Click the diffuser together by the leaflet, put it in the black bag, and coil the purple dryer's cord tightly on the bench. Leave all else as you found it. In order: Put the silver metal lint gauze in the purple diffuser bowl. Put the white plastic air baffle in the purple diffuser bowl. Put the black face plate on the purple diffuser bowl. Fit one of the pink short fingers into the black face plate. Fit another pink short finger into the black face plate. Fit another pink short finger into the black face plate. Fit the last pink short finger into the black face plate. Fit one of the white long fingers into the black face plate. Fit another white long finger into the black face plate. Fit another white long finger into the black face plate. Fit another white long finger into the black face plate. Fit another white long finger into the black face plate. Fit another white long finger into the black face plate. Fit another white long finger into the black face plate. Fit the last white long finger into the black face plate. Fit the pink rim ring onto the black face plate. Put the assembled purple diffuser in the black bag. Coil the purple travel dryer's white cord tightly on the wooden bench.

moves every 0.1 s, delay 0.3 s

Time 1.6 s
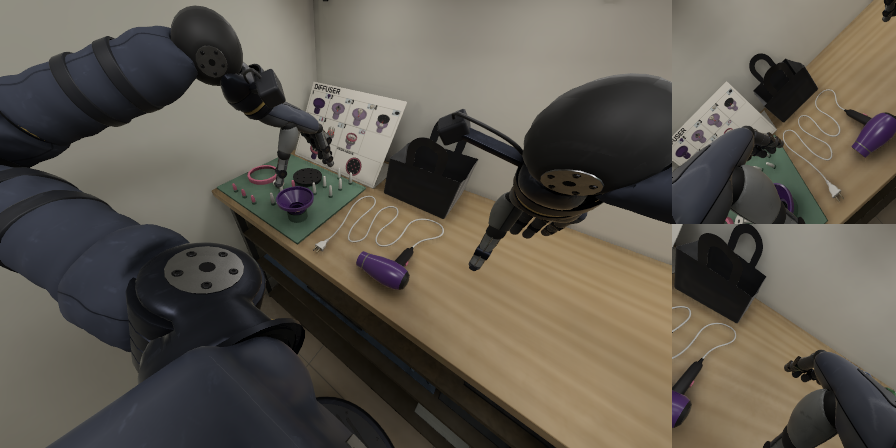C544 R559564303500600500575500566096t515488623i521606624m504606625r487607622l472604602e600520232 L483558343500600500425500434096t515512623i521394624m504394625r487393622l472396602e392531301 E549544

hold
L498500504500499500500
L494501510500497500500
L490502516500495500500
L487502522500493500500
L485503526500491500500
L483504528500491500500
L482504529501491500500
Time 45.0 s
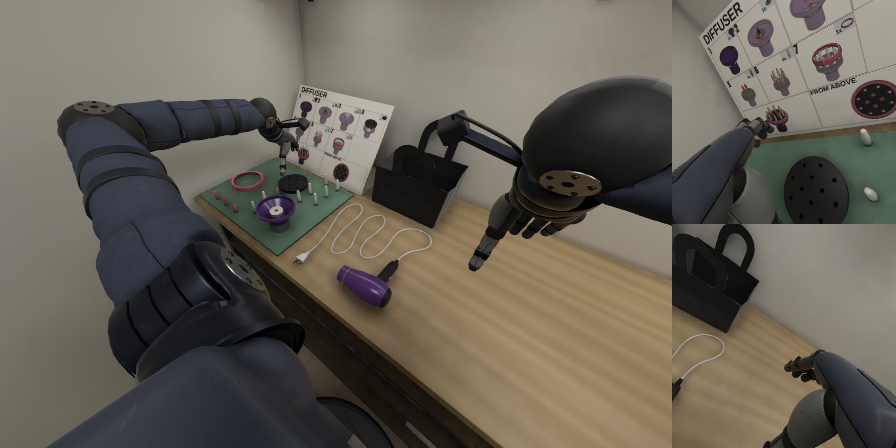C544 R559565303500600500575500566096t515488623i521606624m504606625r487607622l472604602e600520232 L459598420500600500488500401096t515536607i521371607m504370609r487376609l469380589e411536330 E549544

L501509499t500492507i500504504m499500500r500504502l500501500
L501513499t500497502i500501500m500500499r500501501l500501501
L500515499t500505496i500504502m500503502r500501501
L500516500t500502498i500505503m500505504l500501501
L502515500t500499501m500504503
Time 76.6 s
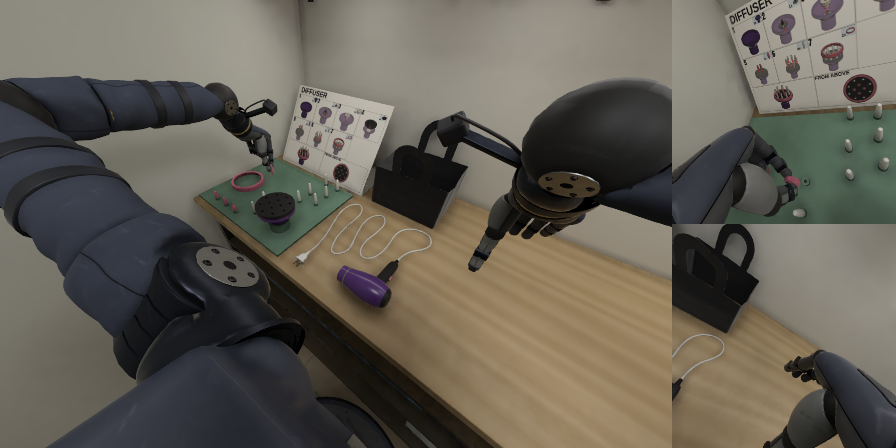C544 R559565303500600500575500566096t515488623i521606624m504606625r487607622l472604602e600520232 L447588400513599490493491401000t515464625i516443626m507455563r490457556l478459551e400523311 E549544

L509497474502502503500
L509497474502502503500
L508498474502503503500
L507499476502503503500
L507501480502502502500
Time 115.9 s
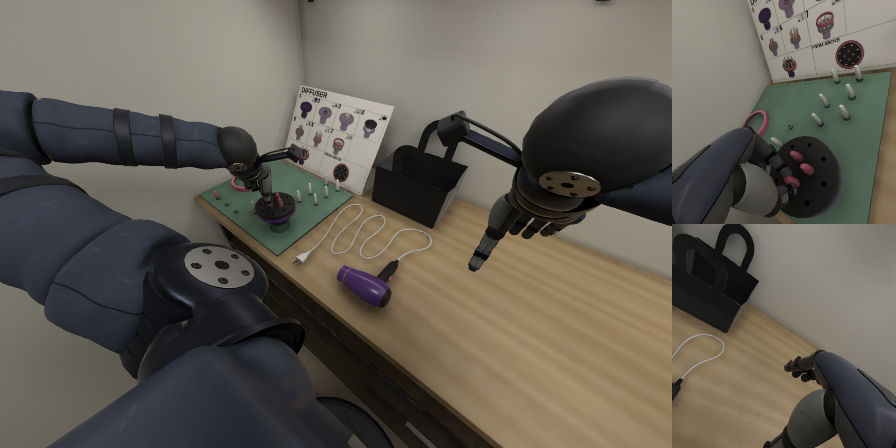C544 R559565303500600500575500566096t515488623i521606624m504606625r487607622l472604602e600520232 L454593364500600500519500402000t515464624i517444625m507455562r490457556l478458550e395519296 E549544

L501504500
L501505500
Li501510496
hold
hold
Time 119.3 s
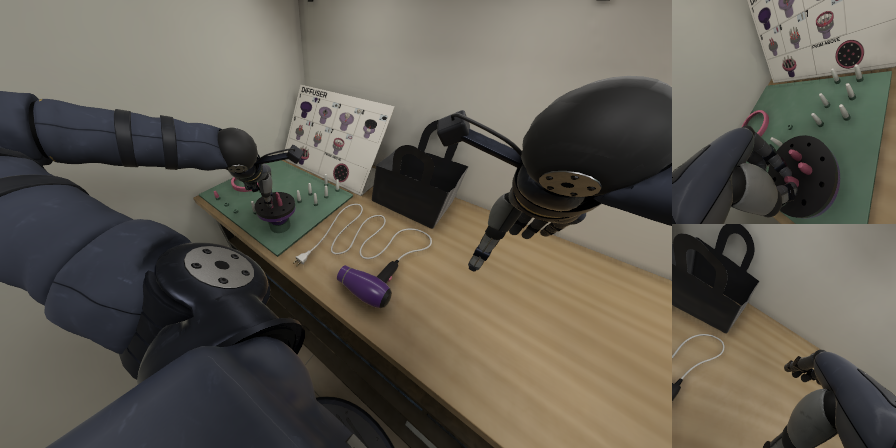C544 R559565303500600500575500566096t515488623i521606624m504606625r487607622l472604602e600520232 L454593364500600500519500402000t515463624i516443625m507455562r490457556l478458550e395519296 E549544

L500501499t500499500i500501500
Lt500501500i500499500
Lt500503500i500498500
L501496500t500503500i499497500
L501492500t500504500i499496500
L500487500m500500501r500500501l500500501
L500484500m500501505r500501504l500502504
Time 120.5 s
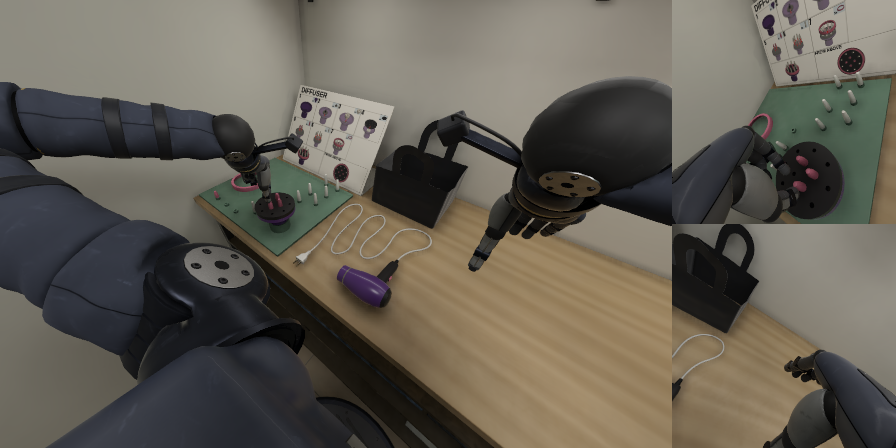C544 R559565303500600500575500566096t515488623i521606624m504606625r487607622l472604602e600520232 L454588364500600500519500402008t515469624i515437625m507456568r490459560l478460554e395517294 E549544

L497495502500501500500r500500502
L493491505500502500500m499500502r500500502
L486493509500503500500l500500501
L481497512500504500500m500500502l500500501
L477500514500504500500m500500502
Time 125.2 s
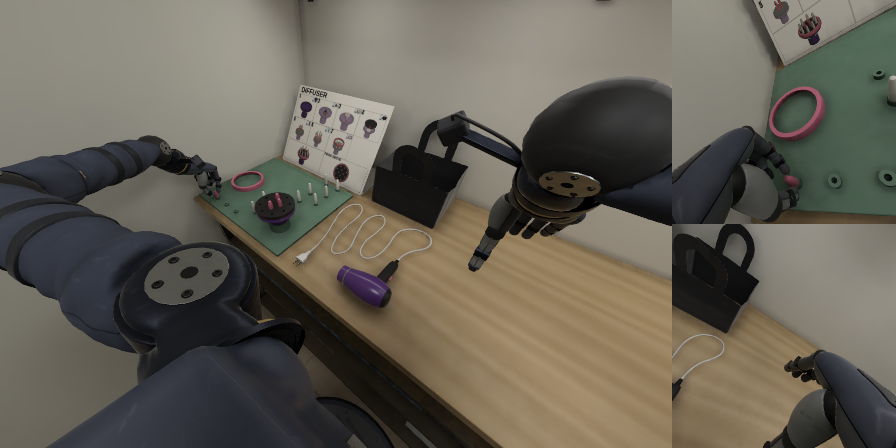C544 R559565303500600500575500566096t515488623i521606624m504606625r487607622l472604602e600520232 L396613401500600500476500403008t515469624i515437626m506457574r490460566l479461559e389546301 E549544

Lt500499500i500502500
Lt501495498i501506498m500500499r500500499
Lt501491496i502509496m500500497r500500497l500499498
Lt501491497l501500497
Lt500490497i501509497m500500497r500500497l501499497
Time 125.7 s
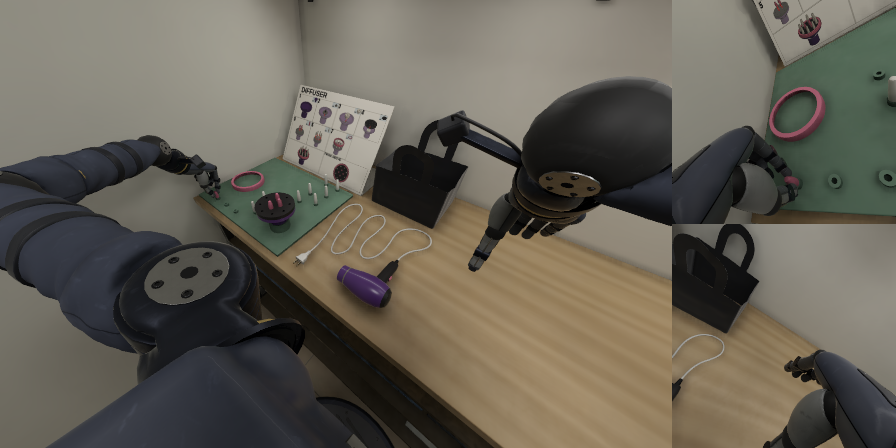C544 R559565303500600500575500566096t515488623i521606624m504606625r487607622l472604602e600520232 L396613401500600500476500403001t515465625i516442626m506456574r490460566l479461559e389546301 E549544

Lm500500497r500500497l501499498
Lm500500497r500500497l500500498
Lt501491498m500500497r500500497l500500498
hold
L500499499m500500497r500499497l500499498
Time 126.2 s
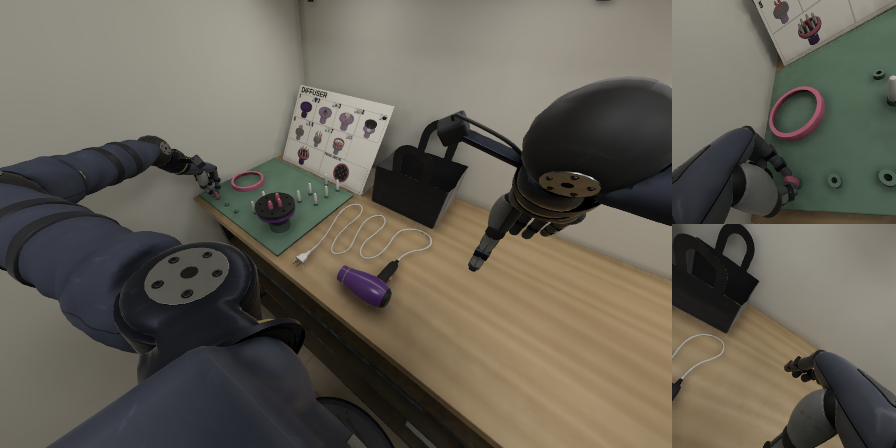C544 R559565303500600500575500566096t515488623i521606624m504606625r487607622l472604602e600520232 L396613401500600500476500403000t515463624i516443626m506456570r490460562l479460555e389546301 E549544

L500494499
L501488499
L504483497m500500497r500499498l500499499
L508480495
L513479493500501500500
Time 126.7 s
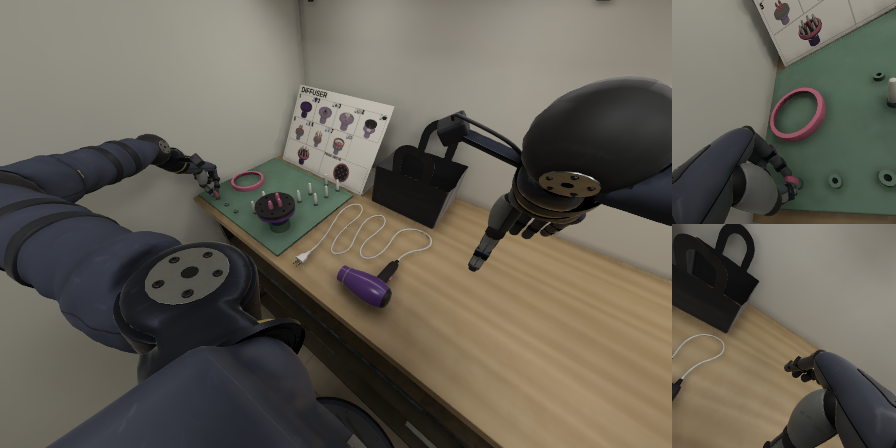C544 R559565303500600500575500566096t515488623i521606624m504606625r487607622l472604602e600520232 L396612400500600500476500403000t515463625i516443626m506456566r490459558l479460553e389546300 E549544

L517480491m500499499r499499499l500499499
L519480490500501500500
L520480489500501500500
L521480488500501500500
L520479488500501500500
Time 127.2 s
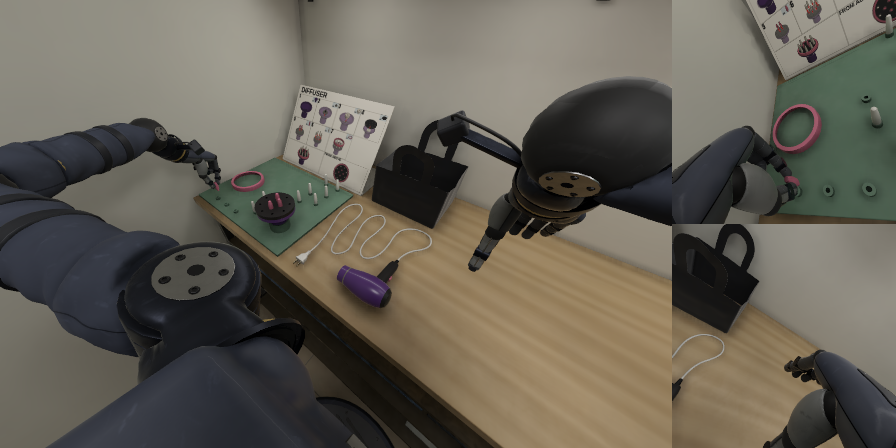C544 R559565303500600500575500566096t515488623i521606624m504606625r487607622l472604602e600520232 L402601397500600500475500403000t515463625i516443626m506455563r490458556l478458551e388541297 E549544

L520480488500502500500
L520481488
L520483489
L520484489499501499500
L523488487
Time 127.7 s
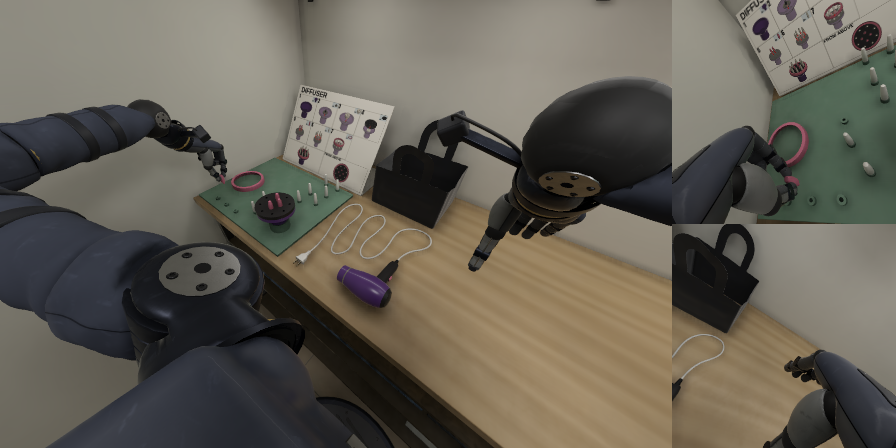C544 R559565303500600500575500566096t515488623i521606624m504606625r487607622l472604602e600520232 L413590391499600501473500404000t515463625i516443626m506455563r490458556l478458551e388534291 E549544

L525492486500501500500
L526495486500501500500
L526496486500502500500
L526497486
L526497486
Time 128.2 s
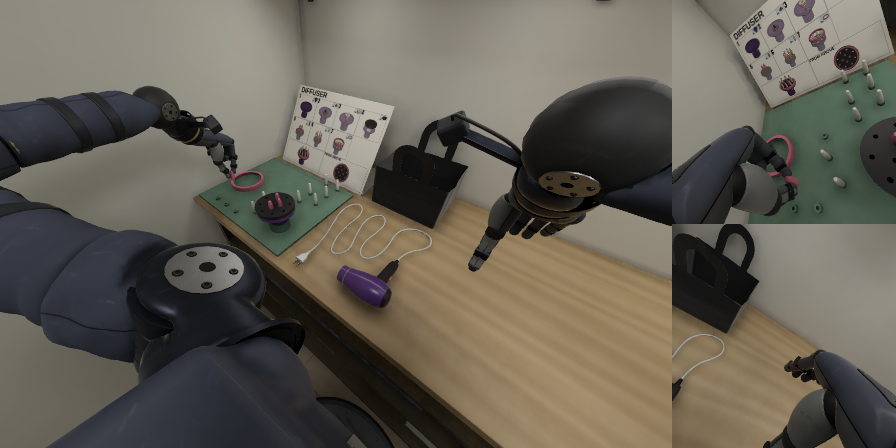C544 R559565303500600500575500566096t515488623i521606624m504606625r487607622l472604602e600520232 L425583384500600500472500404000t515463625i516443626m506455563r490458556l478458551e389528287 E549544

L526497485500501499500
L526497485
L526497485500501500500
L525498485
L522501486500501499500
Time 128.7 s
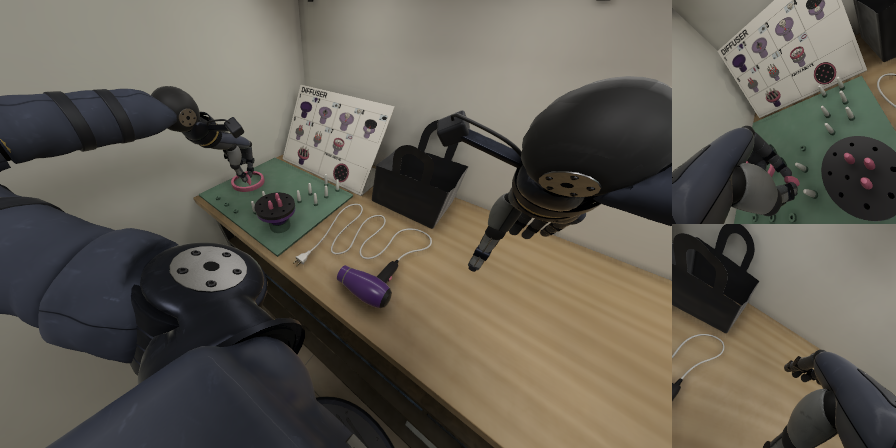C544 R559565303500600500575500566096t515488623i521606624m504606625r487607622l472604602e600520232 L440582376500600500469500405000t515463625i516443626m506455563r490458556l478458551e390524285 E549544

L518506489
L511513494499501500500
L505517498
L501515500
L500511500
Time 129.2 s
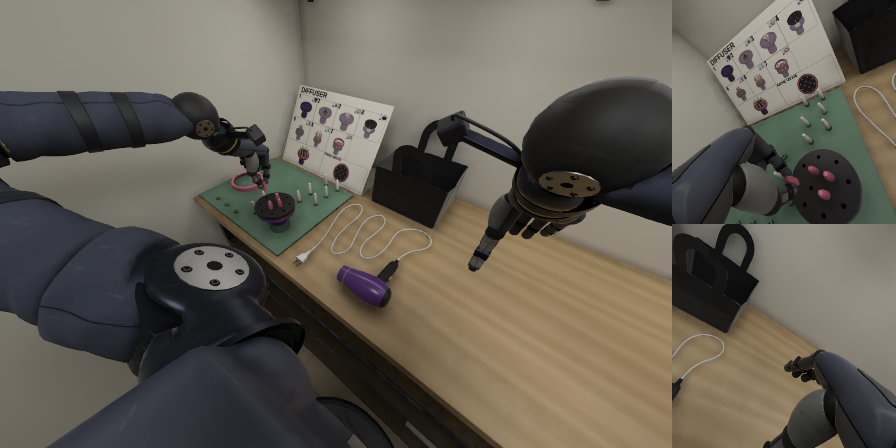C544 R559565303500600500575500566096t515488623i521606624m504606625r487607622l472604602e600520232 L451583369500600501468501405000t515463625i516443626m506455563r490458556l478458551e391521286 E549544

hold
hold
L500500500
hold
hold
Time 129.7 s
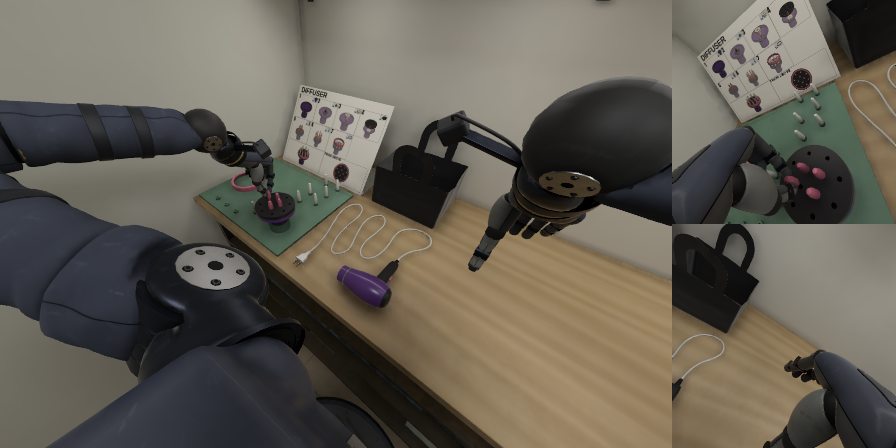C544 R559565303500600500575500566096t515488623i521606624m504606625r487607622l472604602e600520232 L452589369500600500468500405000t515463625i516443626m506455563r490458556l478458551e392521288 E549544

L499501500
L498503500
L498504500501500500500
L498503500
L499502499
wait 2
L500500500
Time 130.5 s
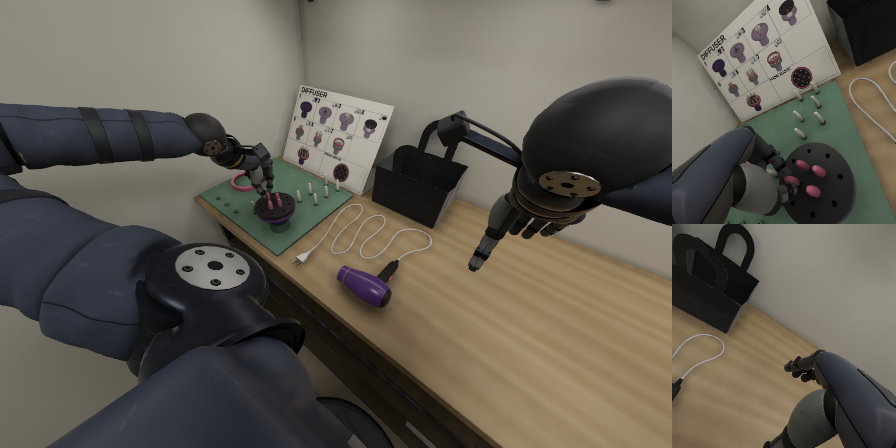C544 R559565303500600500575500566096t515488623i521606624m504606625r487607622l472604602e600520232 L451590369500600500468500405000t515463625i516443626m506455563r490458556l478458551e391521288 E549544

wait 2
L500501500t502490497i502510497r500499500
L500502500
L500503500
L500504500
L501504500
L500504500
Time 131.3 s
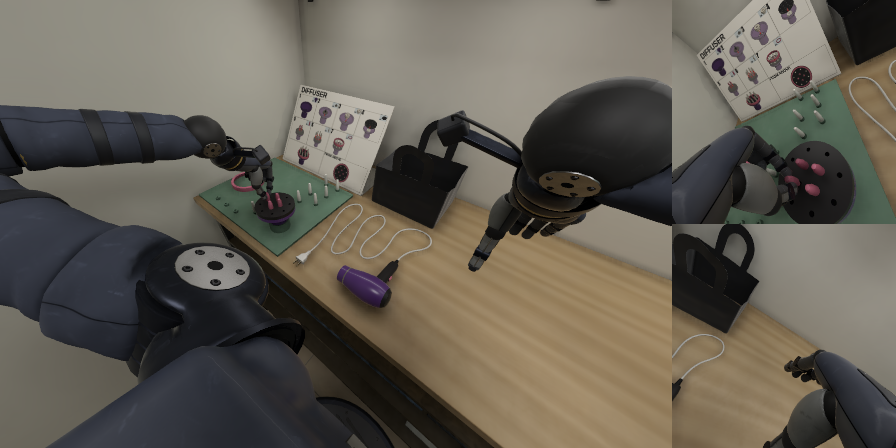C544 R559565303500600500575500566096t515488623i521606624m504606625r487607622l472604602e600520232 L451591369500600501468501405000t516463625i516443626m506455563r490457556l478458551e391521288 E549544

hold
L500503500
hold
hold
L499503500
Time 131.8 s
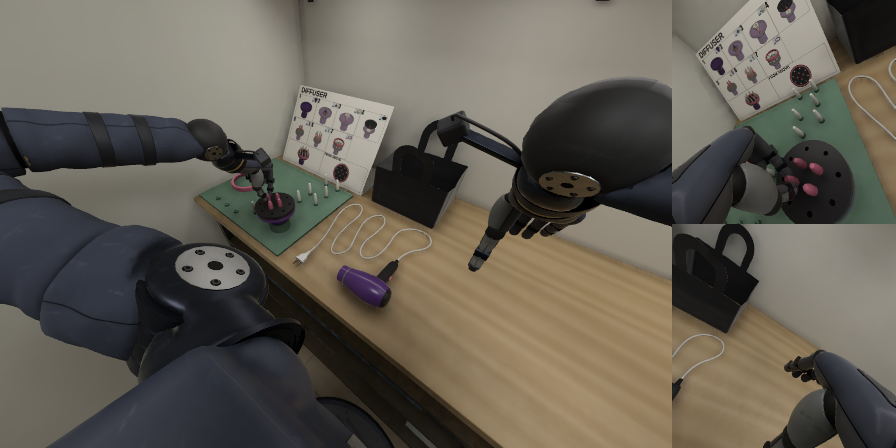C544 R559565303500600500575500566096t515488623i521606624m504606625r487607622l472604602e600520232 L451593370500600501468501405000t516463625i516443626m506455563r490457556l478458551e391522289 E549544

L500502500
L500501499
hold
L499500500
L498500501
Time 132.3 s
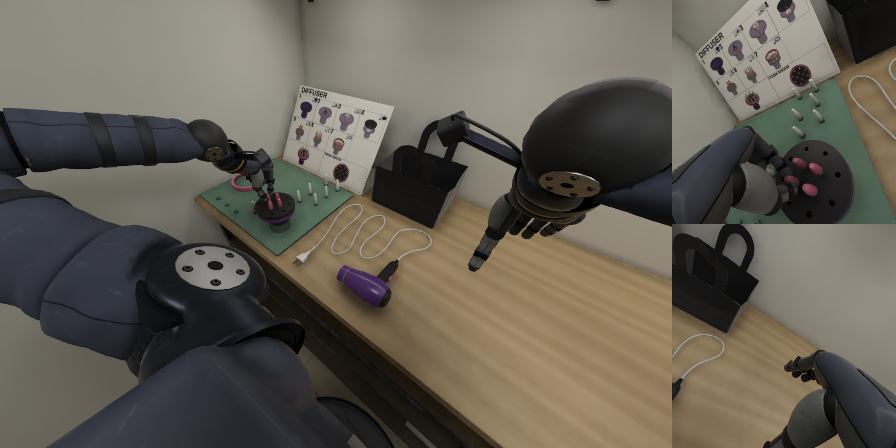C544 R559565303500600500575500566096t515488623i521606624m504606625r487607622l472604602e600520232 L451593370500600501468501405000t516463625i516443626m506455563r490457556l478458551e391522289 E549544

L499501501
L500502500
L500503500
L500503500
L501503500
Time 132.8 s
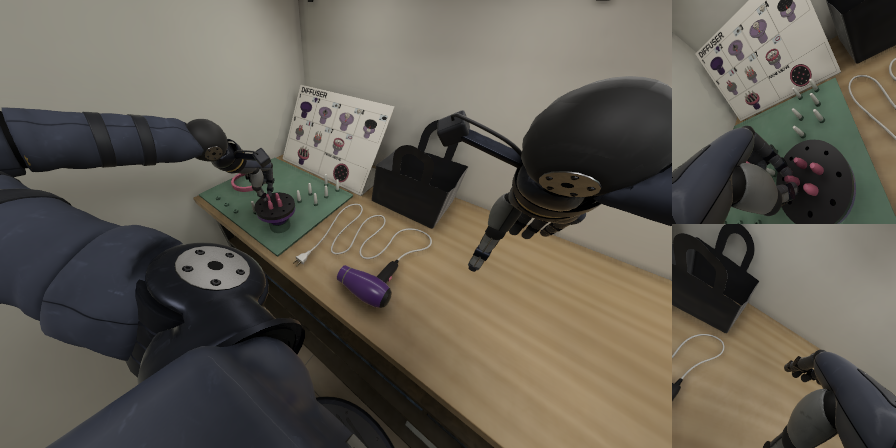C544 R559565303500600500575500566096t515488623i521606624m504606625r487607622l472604602e600520232 L451593370500600501468501405000t516463625i516443626m506455563r490457556l478458551e391522289 E549544

L501504500
hold
L500504499
L500505500
hold
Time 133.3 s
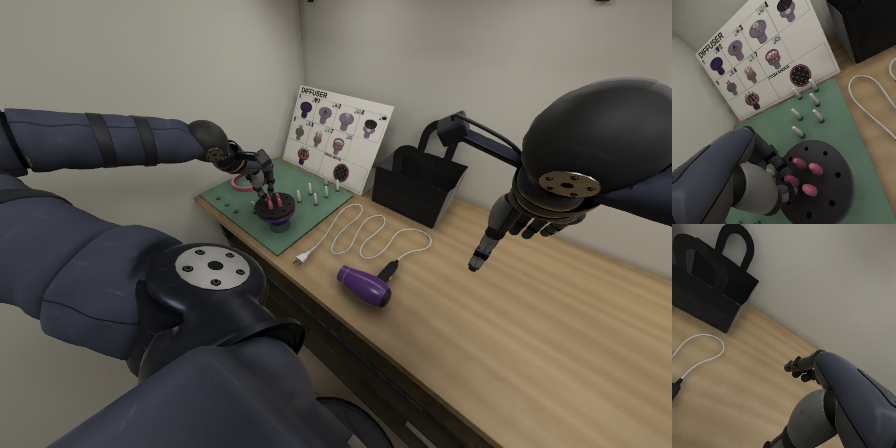C544 R559565303500600500575500566096t515488623i521606624m504606625r487607622l472604602e600520232 L451593370500600501468501405000t516463625i516443626m506455563r490457556l478458551e391522289 E549544

hold
hold
L500503500
L500504500
hold
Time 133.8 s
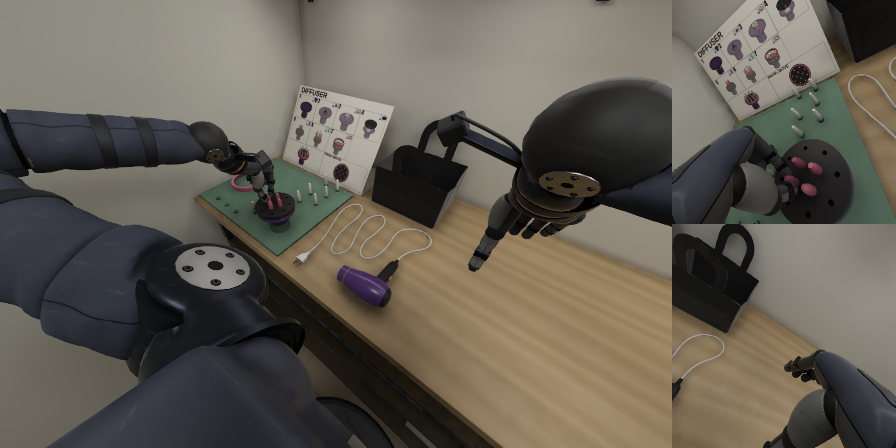C544 R559565303500600500575500566096t515488623i521606624m504606625r487607622l472604602e600520232 L451594370500600501468501405000t516463625i516443626m506455563r490457556l478458551e391522289 E549544

L500504500
L500504500
L500504500
L500505500
hold
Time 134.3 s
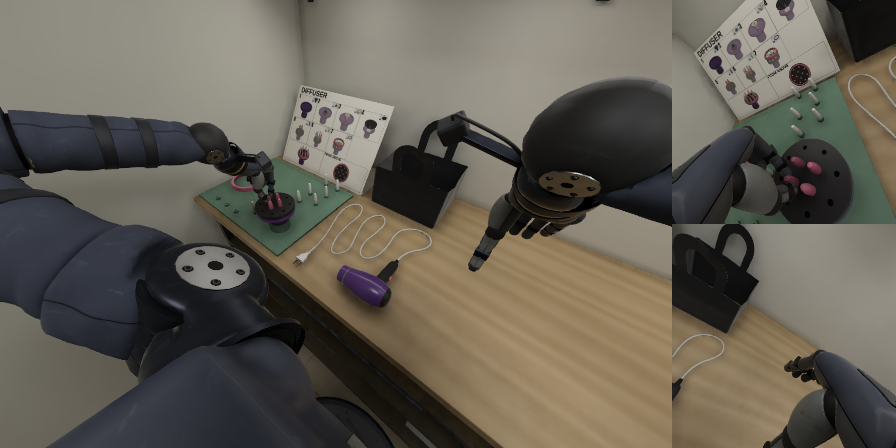C544 R559565303500600500575500566096t515488623i521606624m504606625r487607622l472604602e600520232 L451594370500600501468501405000t516463625i516443626m506455563r490457556l478458551e391522290 E549544

L500504500
L500501501500500500500
hold
hold
hold
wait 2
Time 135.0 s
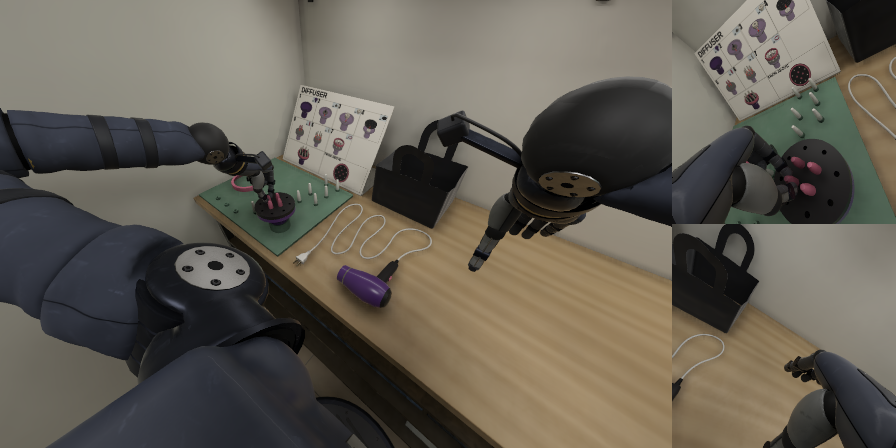C544 R559565303500600500575500566096t515488623i521606624m504606625r487607622l472604602e600520232 L451594370500600501468501405000t516463625i516443626m506455563r490457556l478458551e391522289 E549544

L500501500
L500499500
L500498500
L500497501
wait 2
L500499499
hold
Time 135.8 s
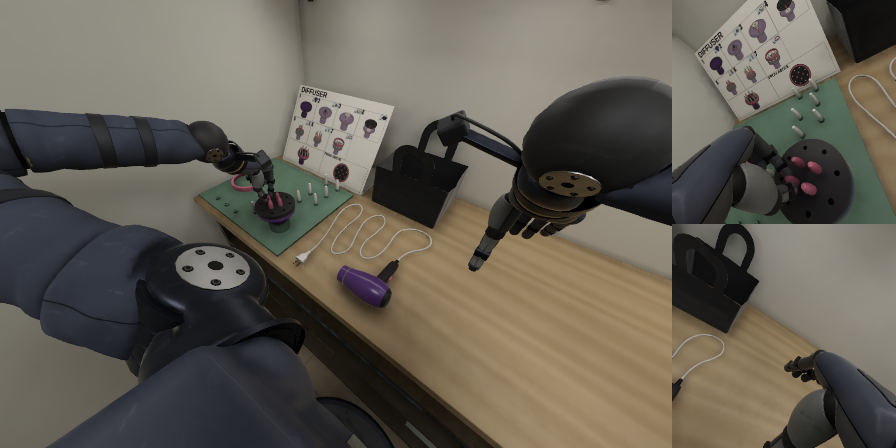C544 R559565303500600500575500566096t515488623i521606624m504606625r487607622l472604602e600520232 L451593370500600501468501405000t516463625i516443626m506455563r490457556l478458551e392522289 E549544

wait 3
L500500500t501493498i501507498
Lt500498500i500502500
Lt500501500i500499500
Lt500502500i500498500
L501497500t500504499i500497499
L501493500t500505500i499495500m500500501r500501501l500500501
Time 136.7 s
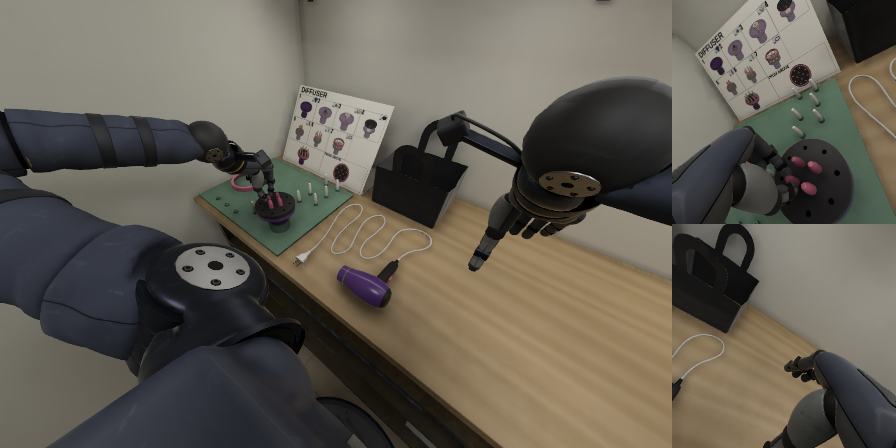C544 R559565303500600500575500566096t515488623i521606624m504606625r487607622l472604602e600520232 L451593370500600501468501405000t516464625i516442626m506455563r490457556l478458551e392522289 E549544

L500488499t500504500i499496500m500501505r500502503l501502503
L499484499i499498500m500501504r500503505l501503504
L500489499t499501500m500501507r500501506l500501503
L500496500m500500504r500501504l500501502
Lm500499504r500500504l500500502
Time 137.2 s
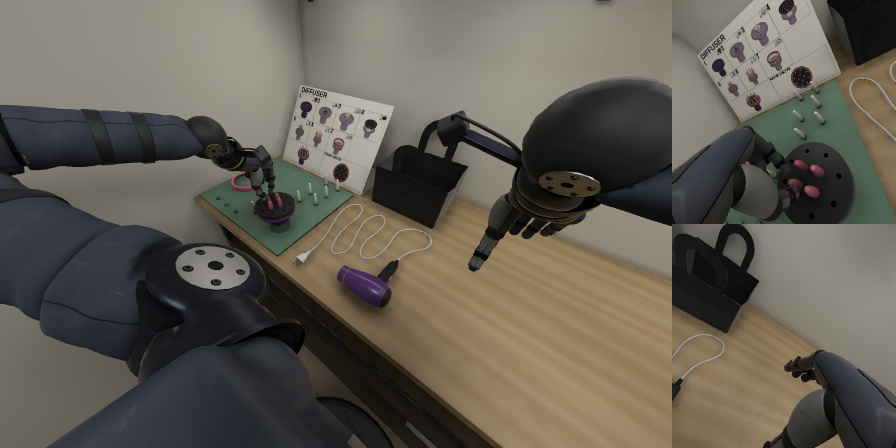C544 R559565303500600500575500566096t515488623i521606624m504606625r487607622l472604602e600520232 L451590370500600501468501405008t516469625i516437626m506455564r490458557l478458552e392521288 E549544

Lm500500502r500500502
L500499500m500500502r500500502l500500502
L497495502m500500502r500500502
L493491506500499500500m500500502l500500502
L487492509
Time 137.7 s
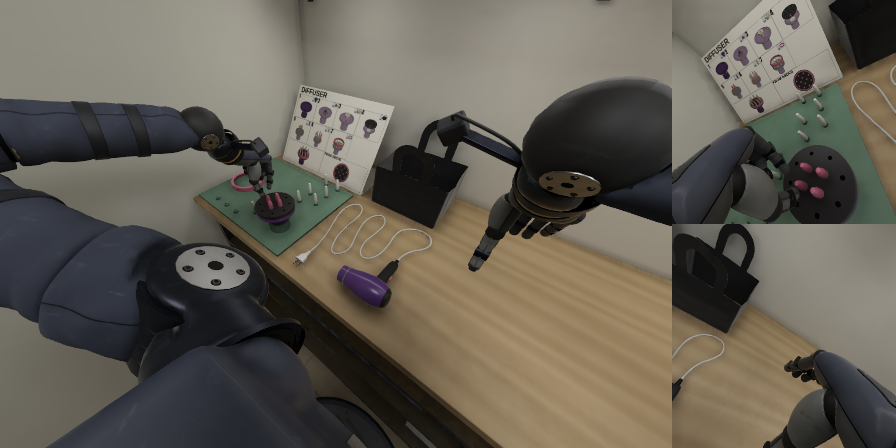C544 R559565303500600500575500566096t515488623i521606624m504606625r487607622l472604602e600520232 L451588370500600501468501405009t515470625i515437626m507456571r490460564l478460556e392520287 E549544

L482496512500498500500
L479501516500498500500l501500501
L478505518500498500500
L479508517499498500500
L481512514499498500500
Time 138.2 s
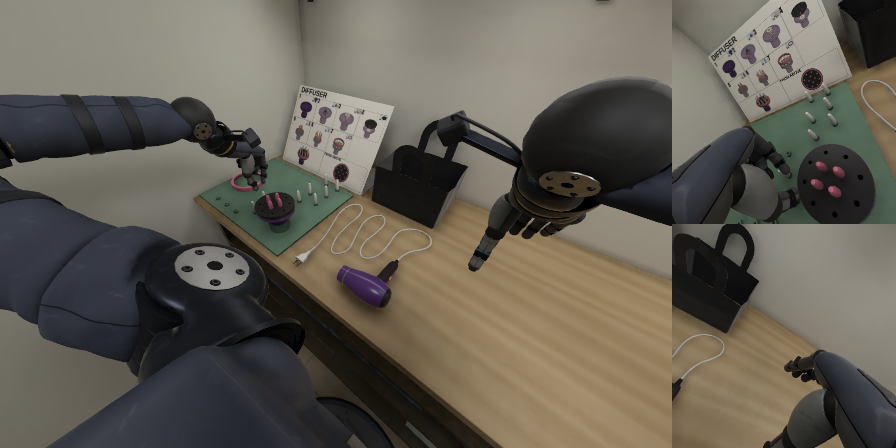C544 R559565303500600500575500566096t515488623i521606624m504606625r487607622l472604602e600520232 L446585373500600501469501405009t515470625i515437626m507456574r490460566l478460559e391521286 E549544

L485518511500498501500
L490523508501498501500
L494526504500497500500
L496527501
L498527500
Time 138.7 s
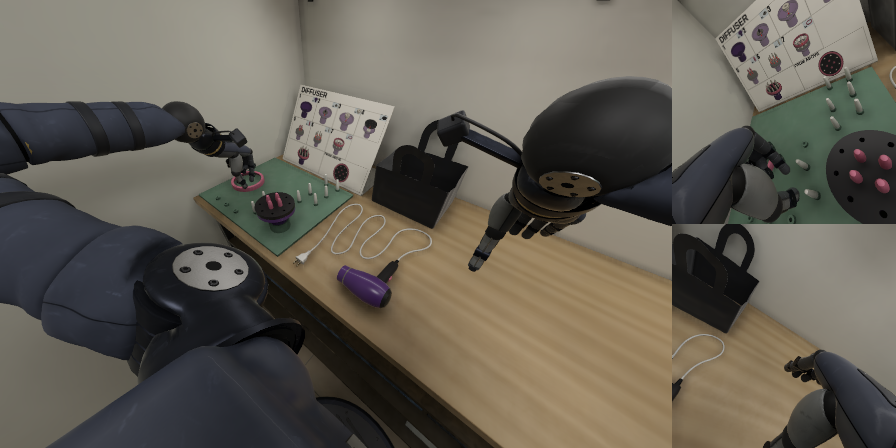C544 R559565303500600500575500566096t515488623i521606624m504606625r487607622l472604602e600520232 L435590382500600500473500404009t515470625i515437626m507456574r490460566l479461559e391524290 E549544

L499525500
L499518500
L500511500
L500505500500499500500
hold
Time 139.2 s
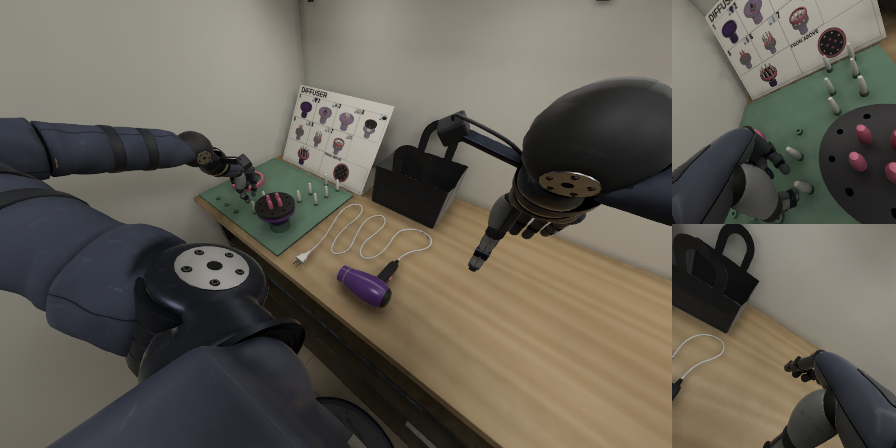C544 R559565303500600500575500566096t515488623i521606624m504606625r487607622l472604602e600520232 L433605383500600500475500403009t515470625i515437626m507456574r490460566l479461559e391526294 E549544

hold
L500501499
L500503498
L500503498
L500503499
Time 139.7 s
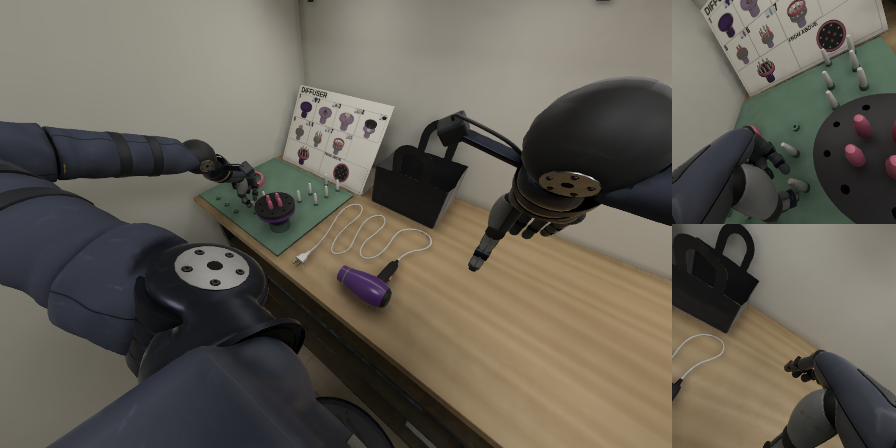C544 R559565303500600500575500566096t515488623i521606624m504606625r487607622l472604602e600520232 L433608383500600500476500403009t515470625i515437626m507456574r490460566l479461559e392527296 E549544

L500502499
hold
hold
Lt500495500i500505500
Lt500494500i500506500
